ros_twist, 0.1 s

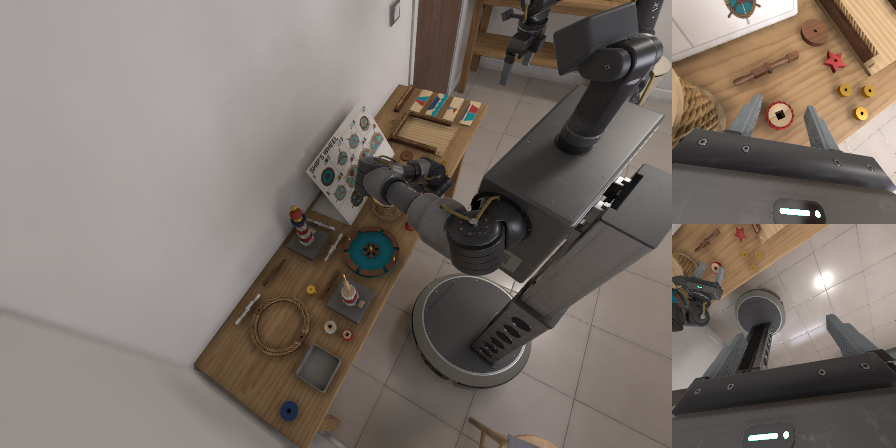R 339 -348 450, 0 0 -100, 0 -100 0, 110. L 467 -87 53, 62 -30 -72, -43 -90 0, 59. Base. Camera -28 619 1118, 47 -28 -84, -67 -73 -14

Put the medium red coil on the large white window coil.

right_twist: {linear: {x: 0.000, y: 0.000, z: 0.000}, angular: {x: 0.00, y: 0.00, z: 0.00}}
right_gripper: {position: 0.110}
left_twist: {linear: {x: 0.005, y: 0.004, z: -0.087}, angular: {x: 0.00, y: 0.00, z: 0.00}}
left_gripper: {position: 0.059}
cmd_vel: {linear: {x: 0.000, y: 0.000}, angular: {z: 0.00}}
